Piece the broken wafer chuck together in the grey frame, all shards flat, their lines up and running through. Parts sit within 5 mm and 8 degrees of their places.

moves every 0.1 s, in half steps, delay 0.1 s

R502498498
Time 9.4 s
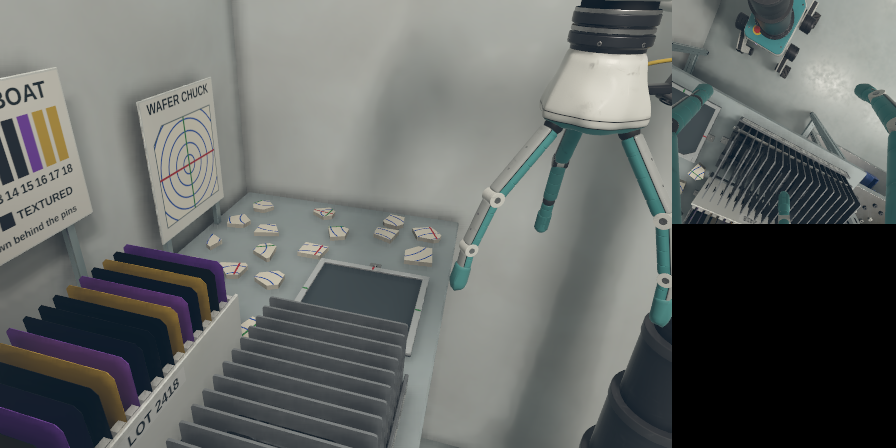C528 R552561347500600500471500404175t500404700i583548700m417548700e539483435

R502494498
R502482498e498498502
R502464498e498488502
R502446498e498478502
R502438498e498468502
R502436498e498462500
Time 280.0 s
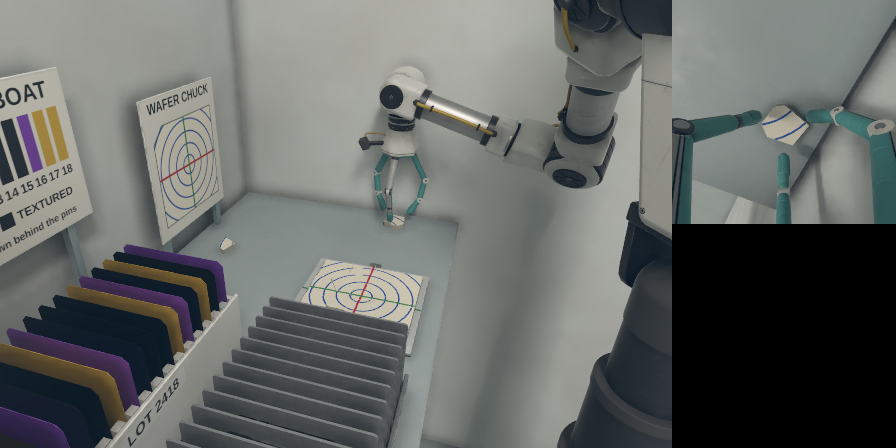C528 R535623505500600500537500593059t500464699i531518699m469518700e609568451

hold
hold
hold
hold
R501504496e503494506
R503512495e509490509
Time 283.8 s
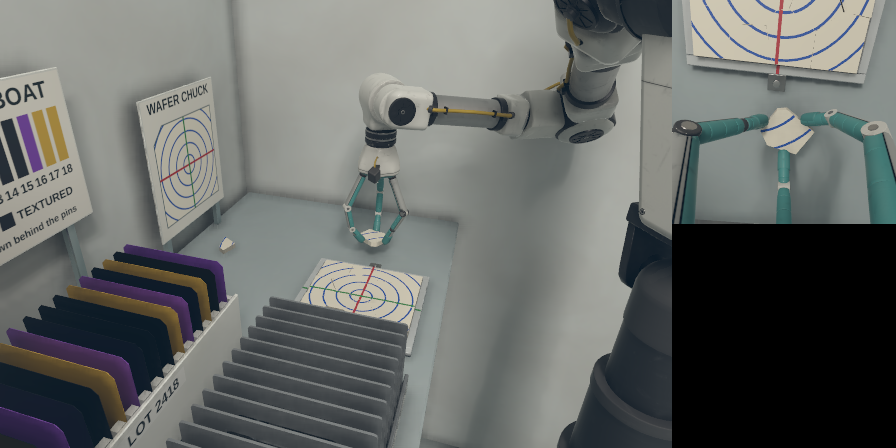C528 R520621467500600501420499559043t500473698i525514699m476514699e613552466

R449498371498378500500
R449498371498378500500t500511498i481492495m518490495
R446498369498378500500
R446498369498378500500
R449498371498376500500
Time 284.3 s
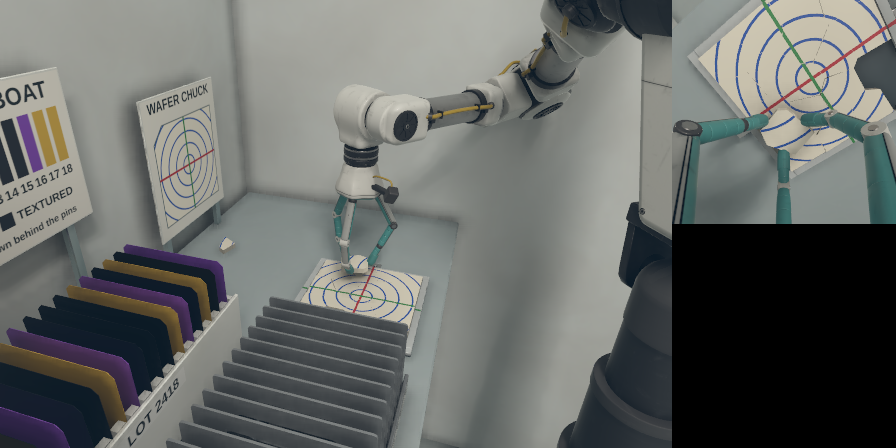C528 R509621441499600500402499479043t500473699i524515699m475514699e595544478

R449498373498378500500t500511497i482491495m520491494e342456528
R452496378500382500500e358490501
R453498386500388500500e381522477
R459502395498400500500
R466510414498418500500
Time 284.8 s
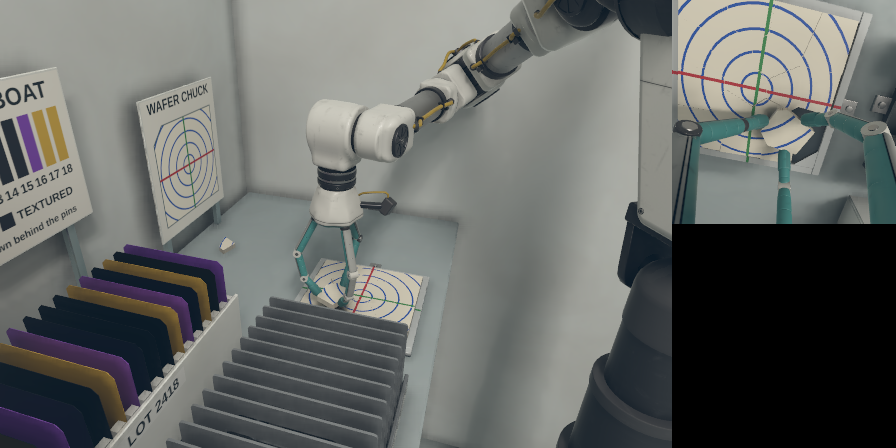C528 R499621417500600501448500414043t500473698i525514699m476514699e565540482

R479516443498440500500
R489516469498462500500
R498512486
hold
hold
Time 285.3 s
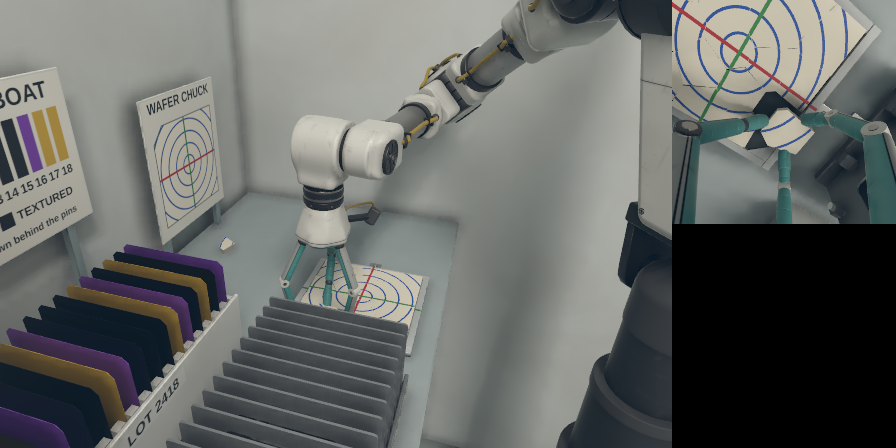C528 R495624408500600500480500402043t500474698i525515699m476514699e556546476

hold
hold
Ri481492495
hold
hold
R504498499
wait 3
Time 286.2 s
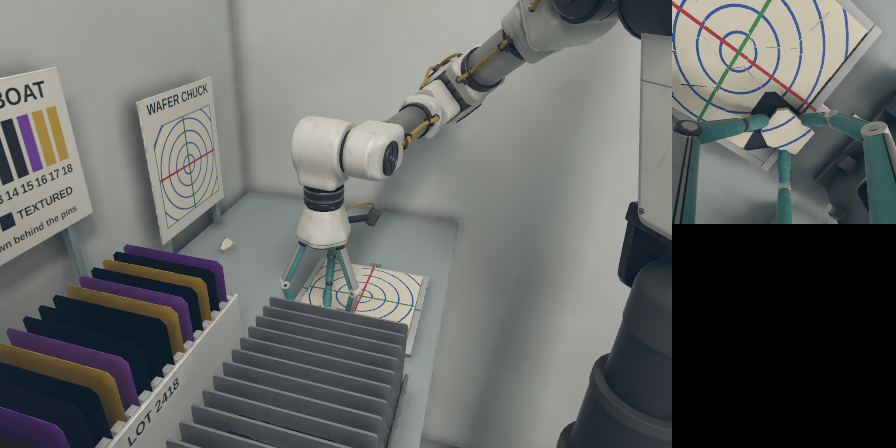C528 R495624408500600499481499402043t500474698i524515699m476514699e556546476

R500504498502500500500
R500510498
R499514496
R500514498502498500500
hold
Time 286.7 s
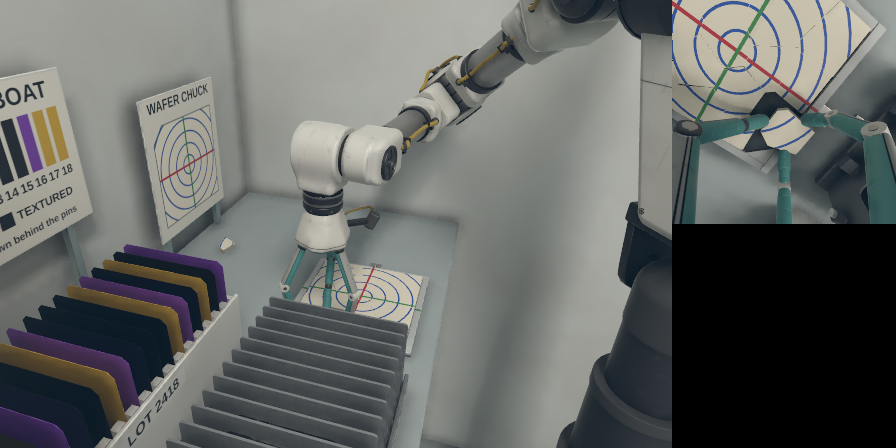C528 R495626408500600500481500402043t500474698i524515699m476514699e556547476

hold
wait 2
Rt500507498i485494496m515493496
Rt500503500i495498499m505498499
Rt500499500i501500500m499500500
Rt500499500i501501500m499501500
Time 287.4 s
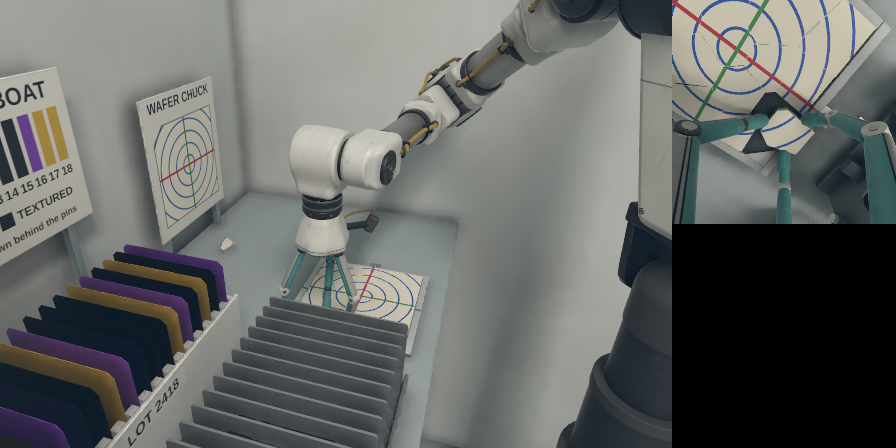C528 R495627408500600500481500402044t500473699i525515699m475515700e555548475

Rt500498500i501501500m499501500
Rt500498500i502501500m498501500
Rt500497500i503502500m498501500
Ri502501500m498501500
Rt500498500
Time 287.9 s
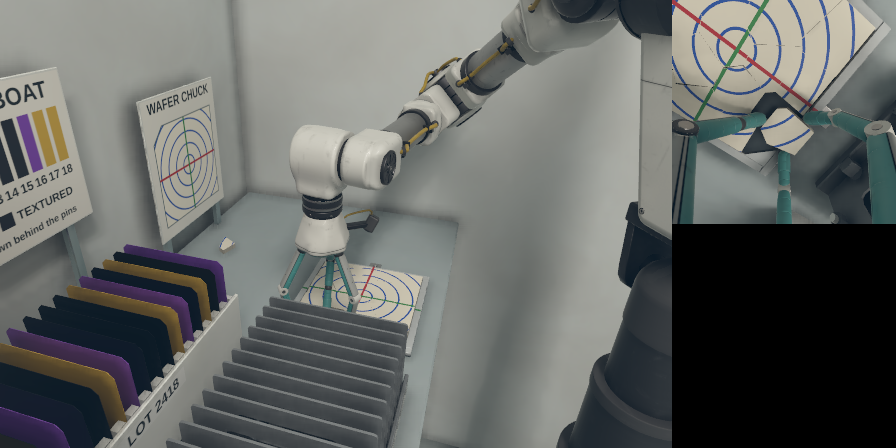C528 R495627408500600500481500402052t500469699i529517699m472516700e555548475

Rt500498501
R502496498
R502484498m499500500
R503474495
R506472487507500493500
R510478476516500485500
R510484464521500478500e436544445
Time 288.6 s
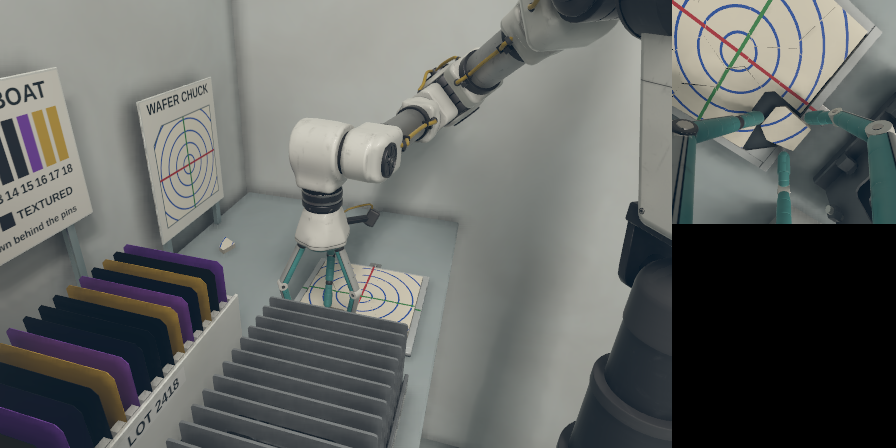C528 R495624407502600502481502402054t500467700i529517699m471517700e554548475

R510490462523500478500e426536443
R507502470518500483500e439516461
R507516483e463500484
R508516497e482486503
R509510507e493476517
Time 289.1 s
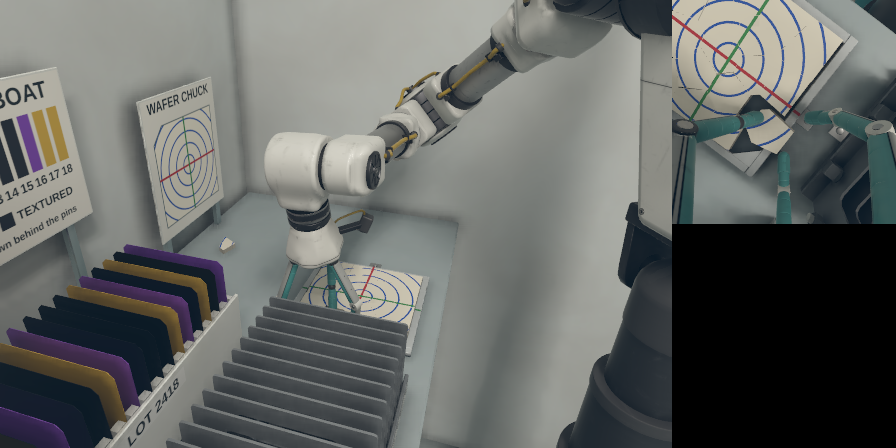C528 R497624402513598513482516403054t500467700i529517699m471517700e543554466

R512502514e502470524
R517500519
R520498521
R520498521
R515498516
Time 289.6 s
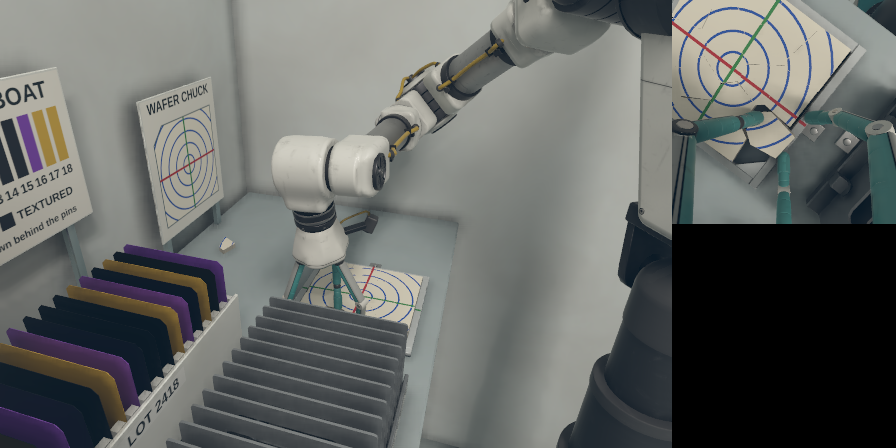C528 R500625406514598514482516403054t500467700i529517699m470517700e543550469

R510498511
R507498507
hold
hold
hold
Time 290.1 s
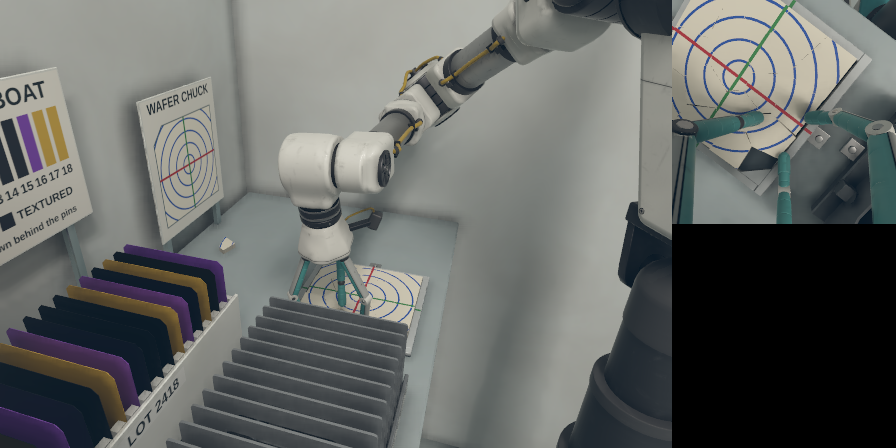C528 R501625408514598514482516403055t500467700i529517699m470517700e544547472

hold
R496484499
R486472504500502502500m501499500
R460468529499504504500
R437474561497504505500
R419484588495506505500
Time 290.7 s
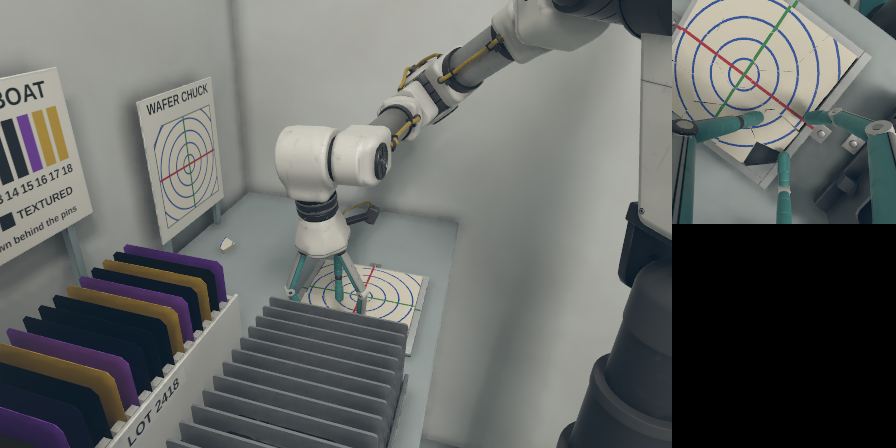C528 R499622409513598513482516403054t500467700i529517699m471517700e544545473

R411490602495506507500
R408494608495506507500
R408496608495506507500
R406496610495506509500
R406496610495506509500
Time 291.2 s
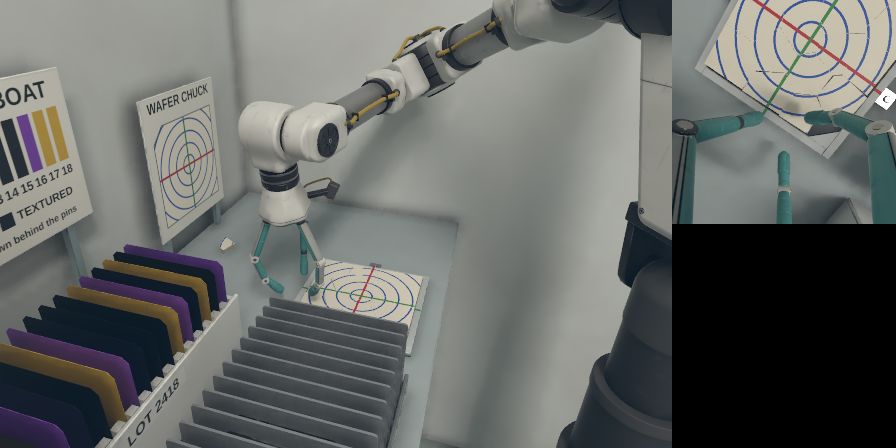C528 R483621426510599510478512403054t500467700i529517699m471517700e544534479

R408496610495506509500
R406494610495506509500
R406496610495506509500
R408496610495506507500
R408496610495506507500
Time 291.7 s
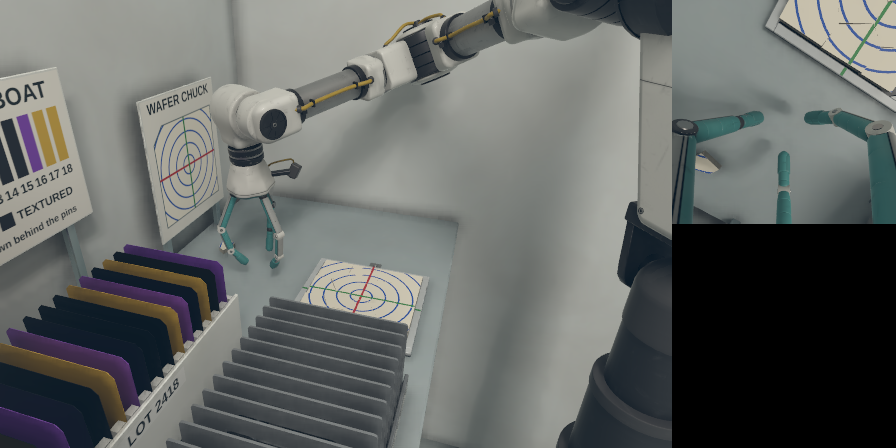C528 R462621450506600505473507404054t500467700i529517699m471517700e542529480

R412496607495506507500
R421500598495506507500
R434504582497506507500
R454510556499504506500
R475514532
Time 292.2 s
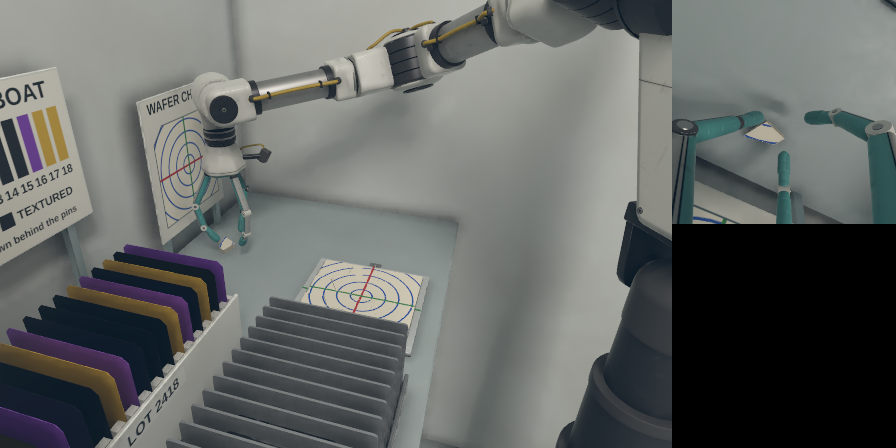C528 R445621470502600500468501405054t500467700i529517699m471517700e534533475

R490512514
hold
R500500500
hold
hold
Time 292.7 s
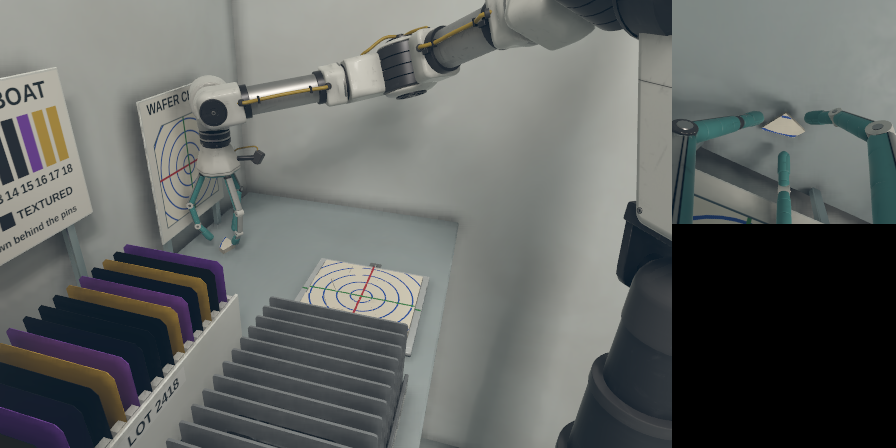C528 R441624475500600501468501405054t500467700i529517699m471517700e532535473

hold
R504500499t500505500i496497500m505497500
R504504499
R504512499498500500500t500505500i496497500m505497500
R504518499t500503499m503498499
R504520499t500507498i492495498m509495498
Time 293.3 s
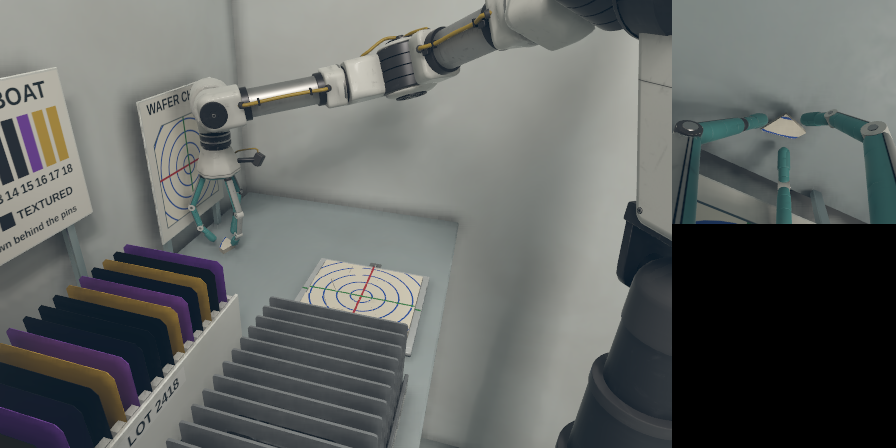C528 R441625475500600500468500405042t500472700i524514699m477513700e532535473

R504518497t500501500i499500500m500501500
R502512498m498502501
R502508500t500497501i503502501
hold
Rm499500500
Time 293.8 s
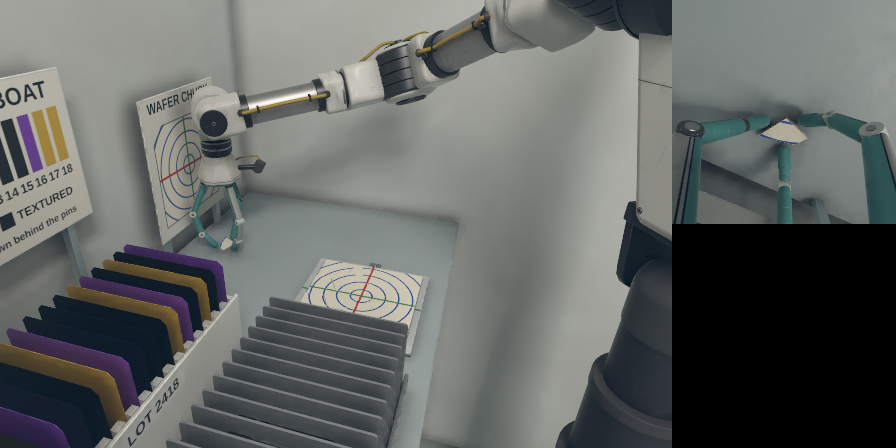C528 R441629475500600500468500405040t500474699i523513699m478513700e532537472

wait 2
Rt500505500i496498500m504497500
hold
Rt500505500i496498500m504497500
Rt500505500i496498500m505498500
Rt500505500i496498500m505498500
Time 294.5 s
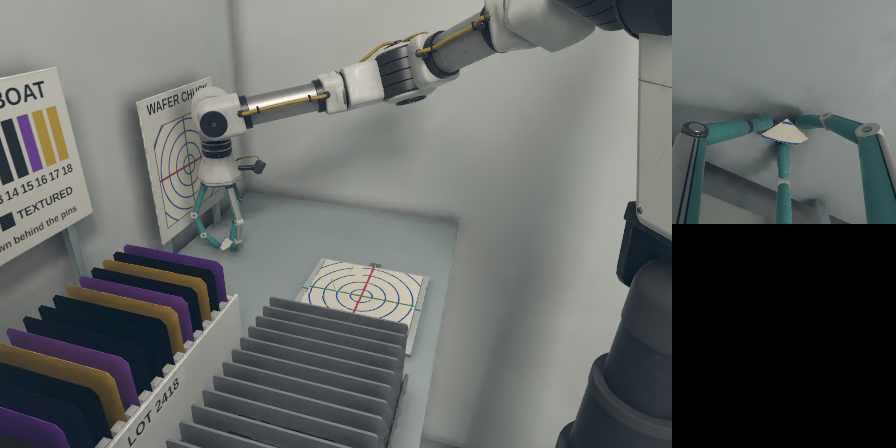C528 R441629475500600500468500405031t500478699i519512699m481511700e532537472

Rt500505500i496498500m505498500
Rt500503499i496497499m505497498
Rt500507497i490494496m511493495
Rt500512495i483490493m517489493
Rt500513495i482491493m517490493
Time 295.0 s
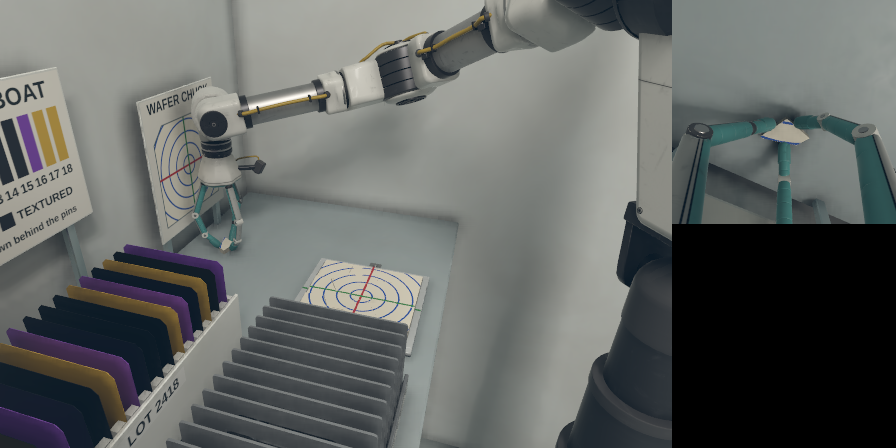C528 R441629475500600500468500405024t500482699i517509699m484509699e532537472

R504488497t500512496
R504472497i483492494
R515456481500496502500m517489493
R533448454500488502500
R554454422500480500500
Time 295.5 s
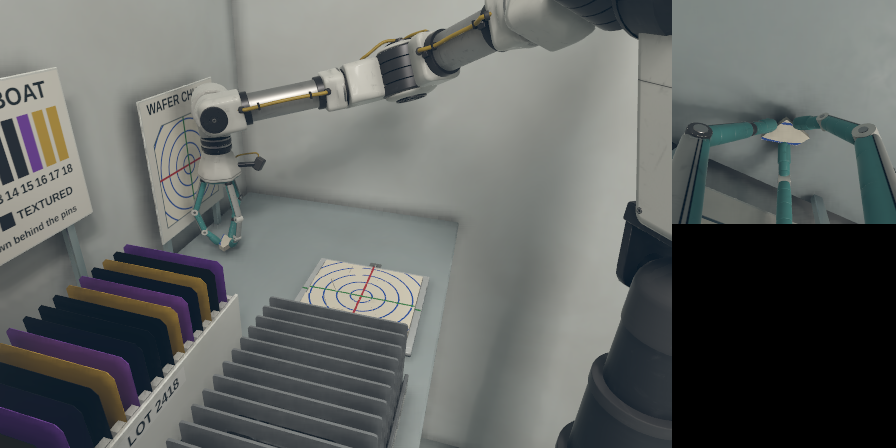C528 R441626475500600500468500405022t500484698i516509699m484509699e533536473

R571468399500474500500
R579482386500472500500
R584492379498470500500t500511497i482493494
R585496377498470498500
R585496377498470498500
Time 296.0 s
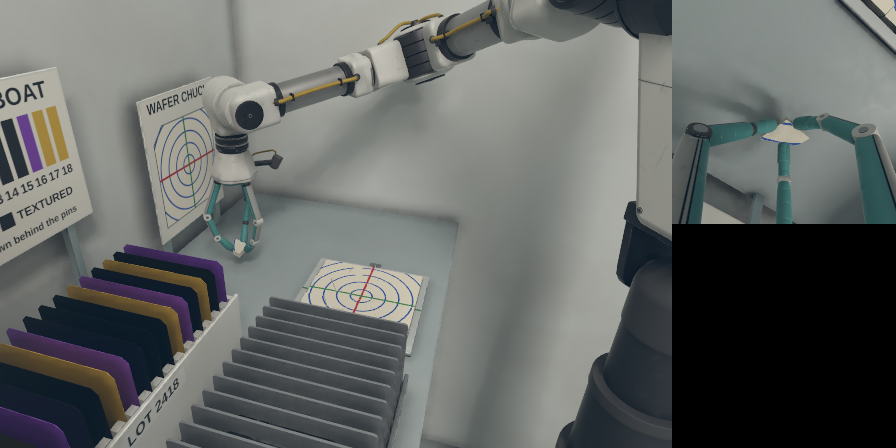C528 R453621456499600501484501401022t500484698i516509699m484509699e541529480

R585496377498470498500
R585496377498470498500m518491494
R586498379500470498500
R584498379500472500500
R579502386500474500500t500510497m519490493
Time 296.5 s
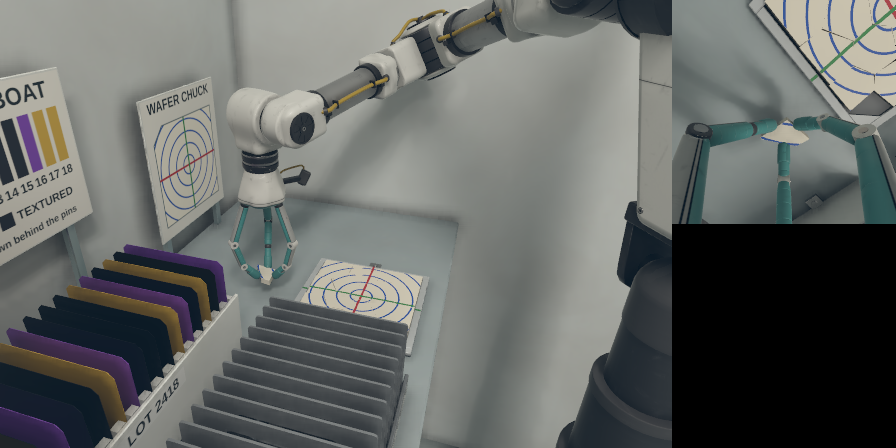C528 R470620432499600500504500400023t500484698i516510699m484509699e545528482

R571506399498476500500
R554510422498480498500
R534516450498486498500
R520516472
R508512489500496500500
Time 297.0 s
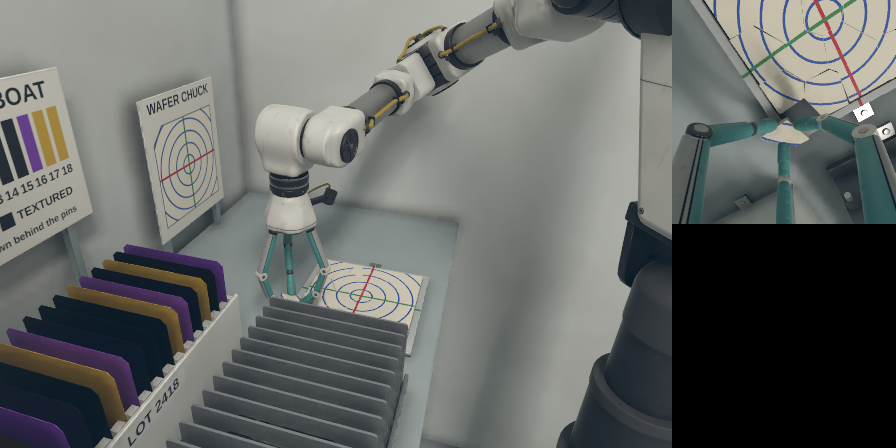C528 R482622414500600500520500402023t500484698i516510699m484509699e545535479

hold
hold
hold
hold
R502500502
R503504504500502500500
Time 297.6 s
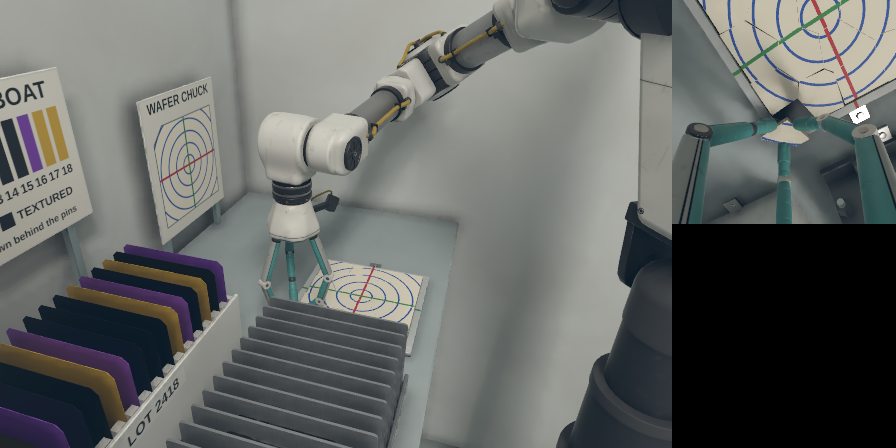C528 R483624413500600500522500402023t500484698i516510699m484509699e545536479

R503508506i482493493
R501512504500504500500
R500512502
R502510500500504500500
R502504500
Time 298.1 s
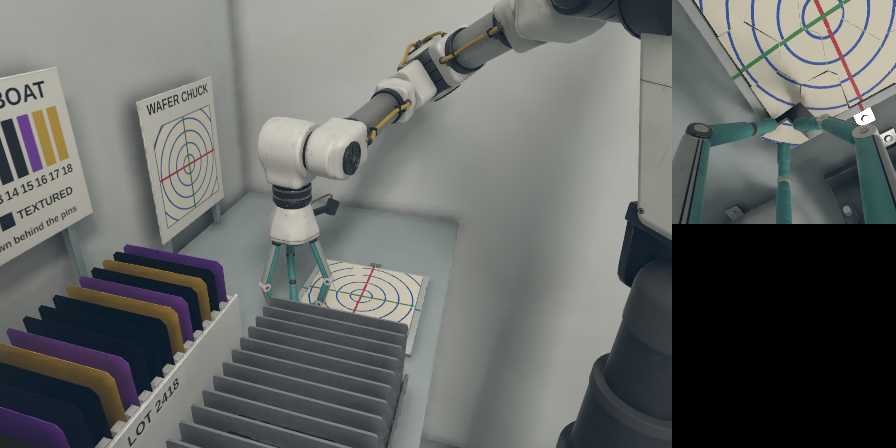C528 R483626414500600500520500402023t500484698i515510699m484509699e546537479

Ri482493494m519491493
hold
hold
Rt500505499i491497498m510496497
Rt500499500i500499500m500499500
Ri501500500m499500500
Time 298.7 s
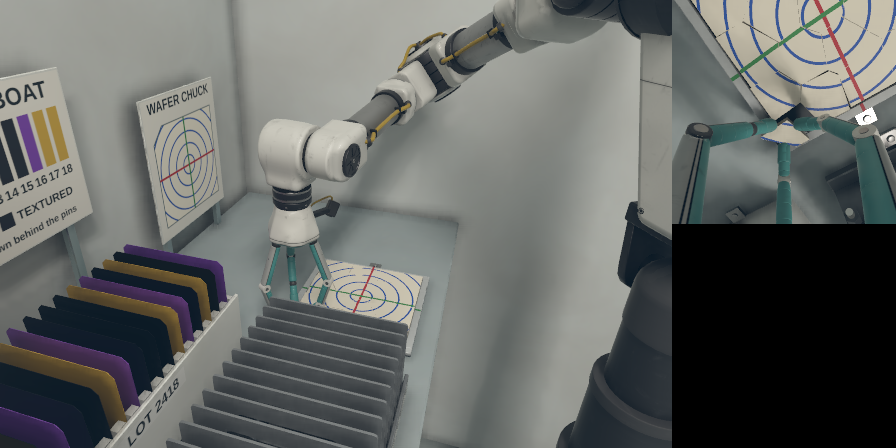C528 R483627414500600500519500402024t500484699i516510699m483510700e546537478

Rt500499500i501501500m499501500
Rt500498500i501501500m499501500
Rt500497500i502502500m498501500
hold
Rt500498500i501500500m498501500
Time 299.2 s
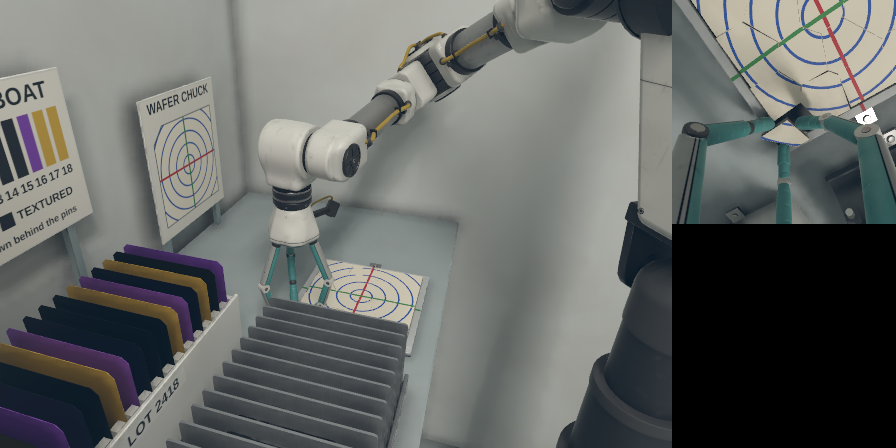C528 R483627414500600500519500402031t500479699i519512699m480511700e546537478

Rt500498501i501500500
Rt500497501
R498496500503500493500i501500500
R494494503509500478500
R488492504512500464500
R484490503513500455500
R490490500512500460500
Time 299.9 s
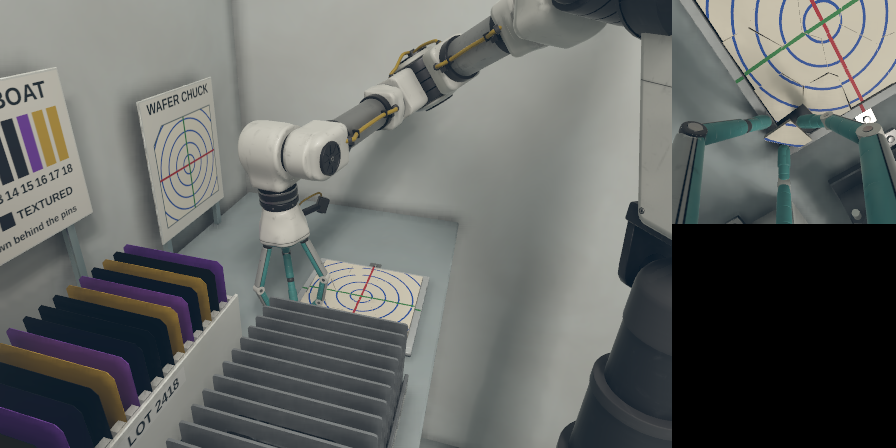C528 R482626415512599504519501402034t500476700i520512699m479512700e542540475

R500492498508500472500
R514494498
R528496496
R534496495
R534498495
